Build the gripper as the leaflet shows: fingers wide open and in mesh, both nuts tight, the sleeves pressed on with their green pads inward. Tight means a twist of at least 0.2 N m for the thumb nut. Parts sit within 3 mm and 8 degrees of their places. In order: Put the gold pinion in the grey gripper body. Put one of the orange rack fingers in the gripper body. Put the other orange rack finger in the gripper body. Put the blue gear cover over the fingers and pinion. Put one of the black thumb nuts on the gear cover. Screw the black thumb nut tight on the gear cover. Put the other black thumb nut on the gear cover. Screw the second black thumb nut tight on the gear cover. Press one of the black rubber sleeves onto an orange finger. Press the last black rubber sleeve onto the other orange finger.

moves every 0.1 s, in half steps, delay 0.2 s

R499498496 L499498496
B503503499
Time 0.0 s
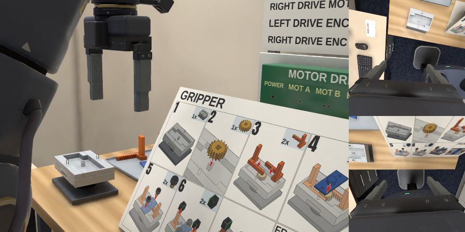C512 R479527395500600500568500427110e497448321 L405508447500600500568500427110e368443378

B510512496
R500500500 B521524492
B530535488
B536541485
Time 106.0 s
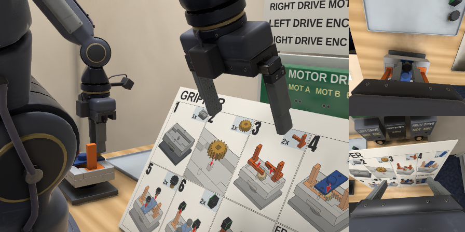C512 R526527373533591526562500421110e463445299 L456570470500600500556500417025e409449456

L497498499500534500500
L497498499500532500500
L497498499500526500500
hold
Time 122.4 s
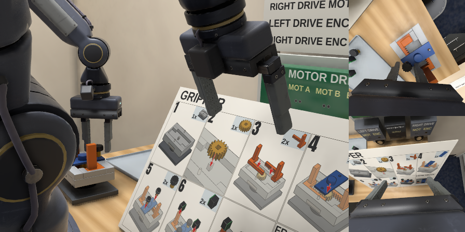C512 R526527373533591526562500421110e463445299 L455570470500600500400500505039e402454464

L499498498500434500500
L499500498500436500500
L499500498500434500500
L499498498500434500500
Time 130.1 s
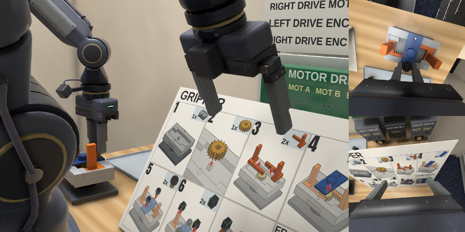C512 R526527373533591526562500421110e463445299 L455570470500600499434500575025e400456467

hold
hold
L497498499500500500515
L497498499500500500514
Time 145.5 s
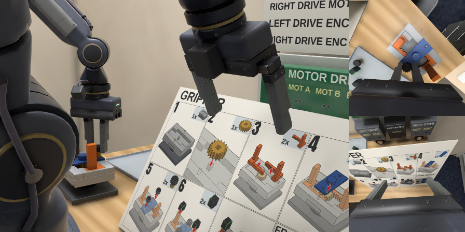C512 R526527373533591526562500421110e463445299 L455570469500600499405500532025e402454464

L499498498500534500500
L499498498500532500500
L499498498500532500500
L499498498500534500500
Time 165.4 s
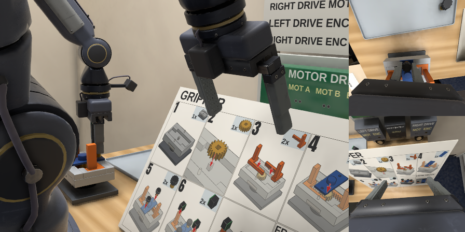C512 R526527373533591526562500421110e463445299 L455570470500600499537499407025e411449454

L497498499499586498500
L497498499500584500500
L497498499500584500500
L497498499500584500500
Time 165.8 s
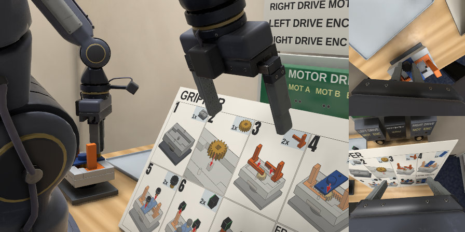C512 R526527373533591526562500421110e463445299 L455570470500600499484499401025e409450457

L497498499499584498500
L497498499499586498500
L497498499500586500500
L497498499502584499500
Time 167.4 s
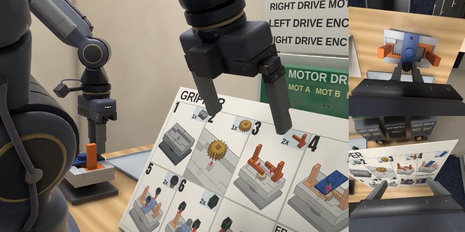C512 R526527373533591526562500421110e463445299 L455570470499600499444500583025e400456467

hold
L499498498500500500514
hold
hold
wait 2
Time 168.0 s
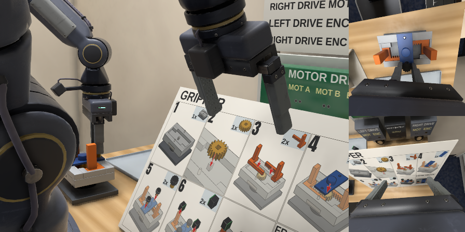C512 R526527373533591526562500421110e463445299 L455570470499600500459500591025e400457468

hold
hold
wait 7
L497500499500488500500
L497500499500464500500
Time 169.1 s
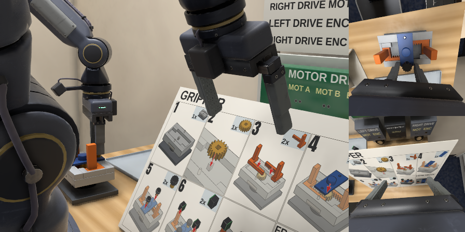C512 R526527373533591526562500421110e463445299 L455570469499600499459500591039e400457468

L497498499500444500500
L499498498500436500500
L499498498500434500500
L500498500500434500500
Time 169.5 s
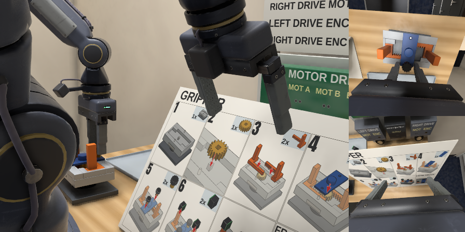C512 R526527373533591526562500421110e463445299 L455570470499600499436500577039e401456467

L500498500500434500500
L499500498500434500500
L499500498500436500500
L497498499501436502500
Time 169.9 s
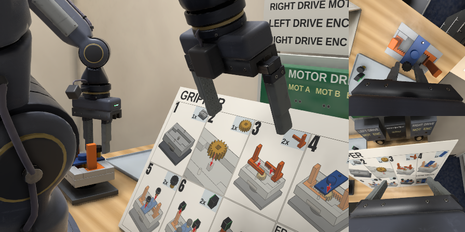C512 R526527373533591526562500421110e463445299 L455570470500600499408500540039e402455465

L497498499501436502500
L499498498500434500500
L499498498500434500500
L499498498500436500500
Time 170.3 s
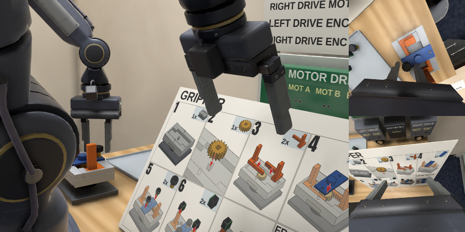C512 R526527373533591526562500421110e463445299 L455570469499600498400499494039e404453463

L497500499500436500500
L497500499500436500500
L499498498500434500500
L499498498501434502500
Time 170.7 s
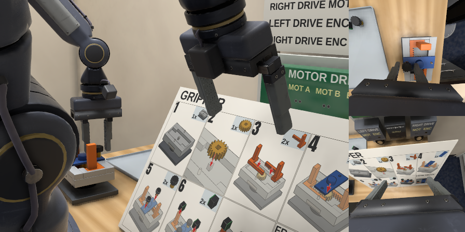C512 R526527373533591526562500421110e463445299 L455570469500600498413499450039e405452461

L497500499501436502500
L498500501500434500500
L497498499500434500500
L499498498500434500500
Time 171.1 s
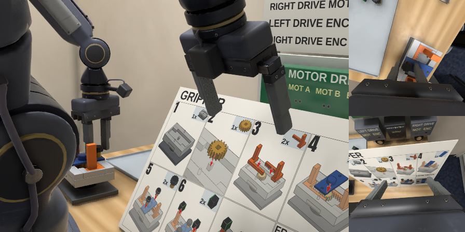C512 R526527373533591526562500421110e463445299 L455570470500600499445499417039e407451459

L499500498500436500500
L500500500500436500500
L497498499500434500500
L497498499500434500500
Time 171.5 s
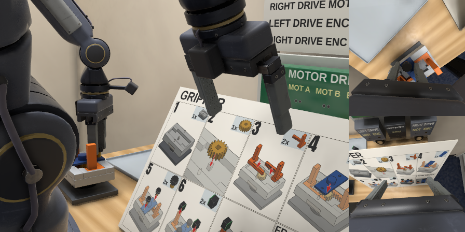C512 R526527373533591526562500421110e463445299 L455570470501600499488499401039e409450457

L497498499500436500500
L499500498500448500500
L499500498500470500500
hold
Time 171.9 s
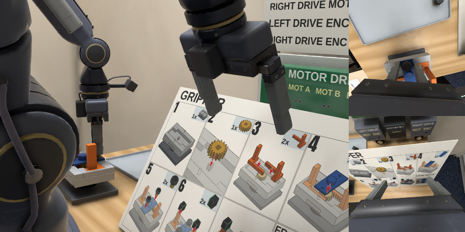C512 R526527373533591526562500421110e463445299 L455570470501600499534499406039e411449454

hold
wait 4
L498498501500500500493
hold
hold
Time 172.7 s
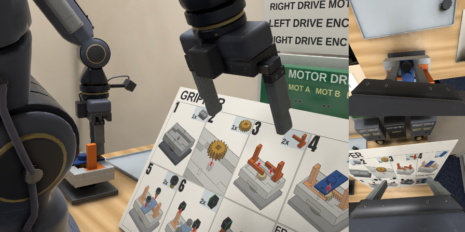C512 R526527373533591526562500421110e463445299 L455570469501600499541499409039e411448454

L499498498500500500504
L499498498500500500493
hold
hold
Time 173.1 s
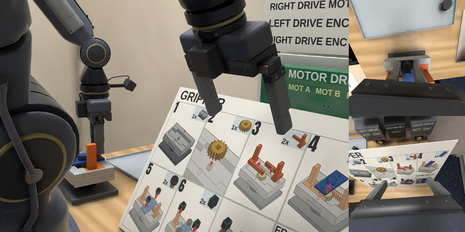C512 R526527373533591526562500421110e463445299 L455570470501600499541499409032e411448454

hold
hold
L497500499500500500493
hold
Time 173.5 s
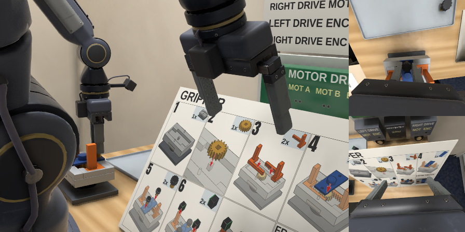C512 R526527373533591526562500421110e463445299 L456570470501600499541499409025e411448454

hold
hold
hold
hold
hold
hold
L499498498
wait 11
L499498498500514500500
L499498498500546500500
L497498499500574500500
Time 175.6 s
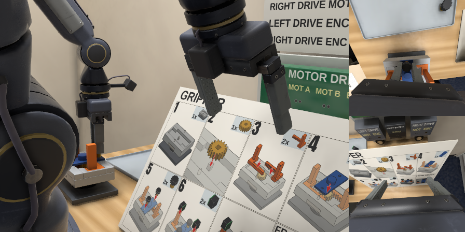C512 R526527373533591526562500421110e463445299 L456570470501600499540499408025e411448454

L497498499500584500500
L497498499500584500500
L497498499499584498500
L497498499499584498500
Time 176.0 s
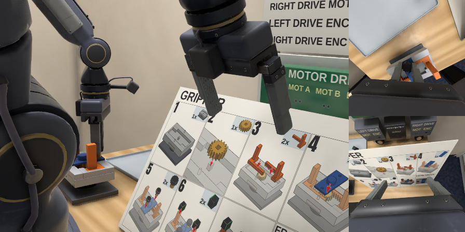C512 R526527373533591526562500421110e463445299 L455570470500600499491499400025e410449456

L497498499500584500500
L497498499500586500500
L497498499500584500500
L497498499499586498500
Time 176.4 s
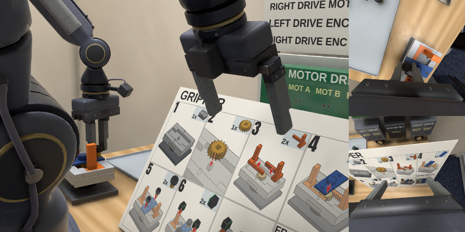C512 R526527373533591526562500421110e463445299 L455570469500600498437499422025e407451459

L497498499499584498500
L497498499500584500500
L499500498502584499500
L499500498501586497500
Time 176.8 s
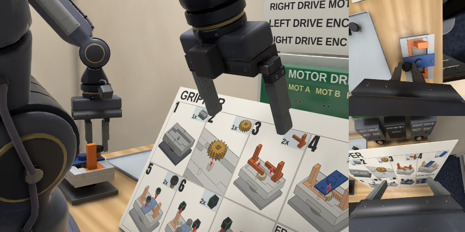C512 R526527373533591526562500421110e463445299 L455570469500600498404499471025e405452461

L499500498499578498500
L497498499500554500500
L497498499500538500500
L497498499500530500500
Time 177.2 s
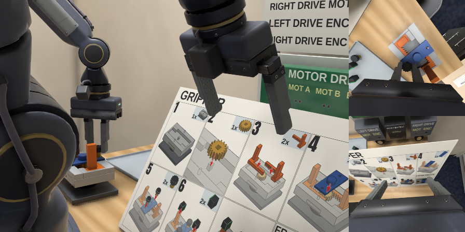C512 R526527373533591526562500421110e463445299 L455570469499600499403500525025e403454464

L499498498500530500500
L499498498500528500500
L499498498500530500500
L499498498500530500500
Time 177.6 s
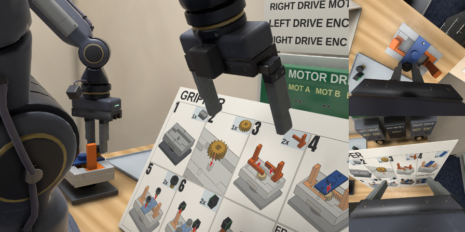C512 R526527373533591526562500421110e463445299 L455570469499600499411500545025e402454465

L499498498500528500500
L499498498500492500500
hold
hold
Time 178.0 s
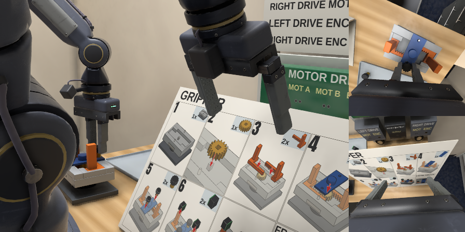C512 R526527373533591526562500421110e463445299 L455570470499600499420500560025e402455466

hold
hold
L499498498500500500515
L499498498500500500514
hold
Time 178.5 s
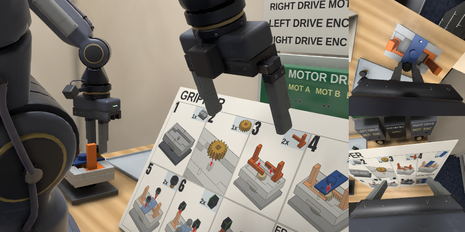C512 R526527373533591526562500421110e463445299 L455570470499600499415499553025e402455465

hold
hold
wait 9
L497500499500488500500
L497500499500464500500
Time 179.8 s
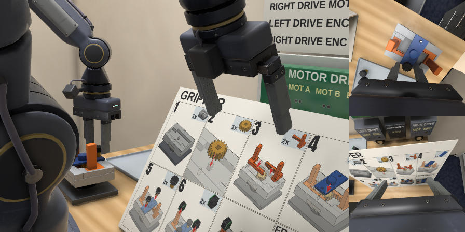C512 R526527373533591526562500421110e463445299 L455570469499600499415499553039e402455465

L497498499500444500500
L499498498500436500500
L500498500500436500500
L500498500500434500500
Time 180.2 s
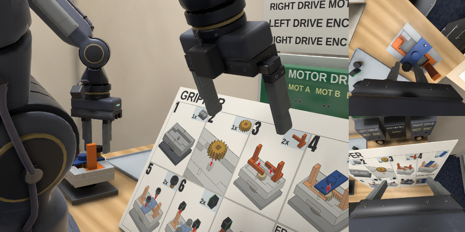C512 R526527373533591526562500421110e463445299 L455570469499600498404499528039e403454464

L498498501500446500500
L497498499500470500500
hold
L499500498
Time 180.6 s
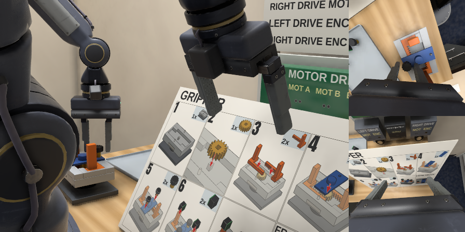C512 R526527373533591526562500421110e463445299 L455570470500600498401499488039e404453463

hold
hold
hold
hold
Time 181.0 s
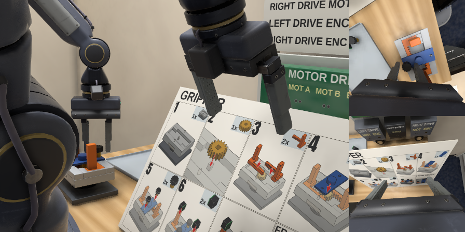C512 R526527373533591526562500421110e463445299 L455570470499600498401499487039e404453463

L499498498500500500461
hold
hold
hold
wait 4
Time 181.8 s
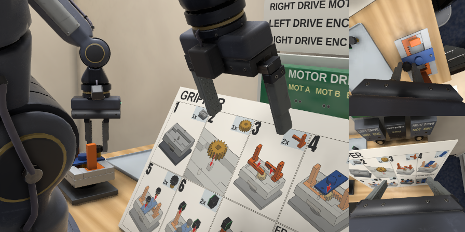C512 R526527373533591526562500421110e463445299 L455570469499600498401499487025e404453462

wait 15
L497500499502504499500
L497500499502512499500
L497498499500520500500
L499498498500522500500
L499498498500516500500
L499500498500512500500
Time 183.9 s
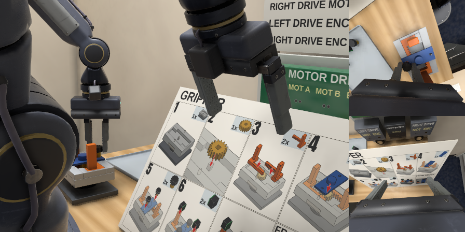C512 R526527373533591526562500421110e463445299 L455570470500600499400499493025e404453463

L497500499500510500500
L497500499500508500500
L497500499500508500500
L497500499500510500500
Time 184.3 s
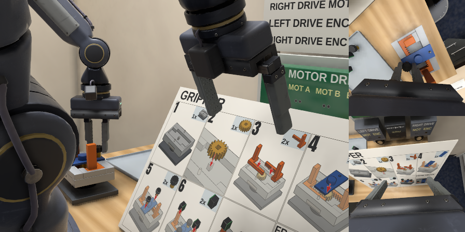C512 R526527373533591526562500421110e463445299 L455570469499600499400499502024e404453463

L497500499500510500500
L499498498500510500500
L497498499500498500500
hold
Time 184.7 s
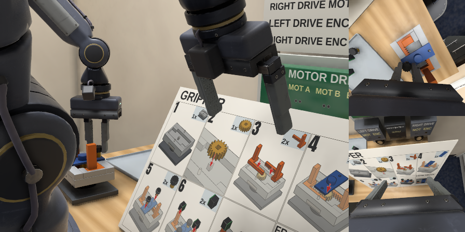C512 R526527373533591526562500421110e463445299 L455570469499600499400500507024e404453463

hold
hold
hold
L499498498500498500514
hold
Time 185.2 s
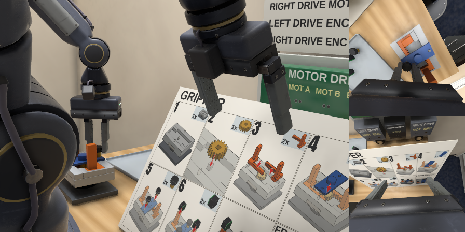C512 R526527373533591526562500421110e463445299 L455570469499600499400500507024e404453463

hold
hold
hold
hold
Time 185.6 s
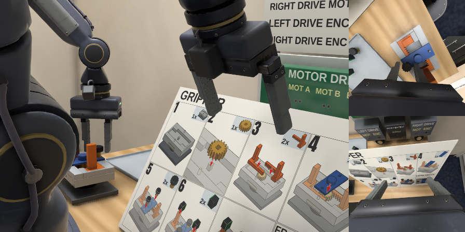C512 R526527373533591526562500421110e463445299 L455570469499600499400499506038e404453463

hold
hold
L497500499
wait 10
L500498500500500500462
hold
hold
hold
hold
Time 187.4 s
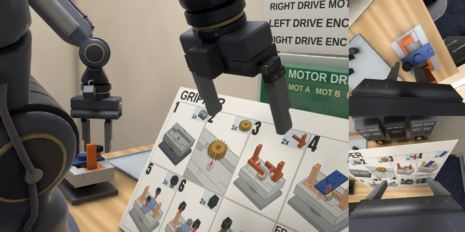C512 R526527373533591526562500421110e463445299 L455570470499600498400499506035e404453463

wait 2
L499498498500502500500
L499498498500504500500
L499500498500506500500
L499500498500506500500
L499500498500506500500
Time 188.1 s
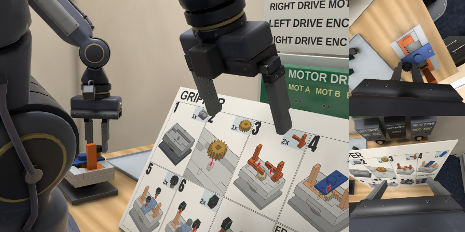C512 R526527373533591526562500421110e463445299 L455570470499600498400499507024e404453463

hold
hold
L497500499500504500500
hold
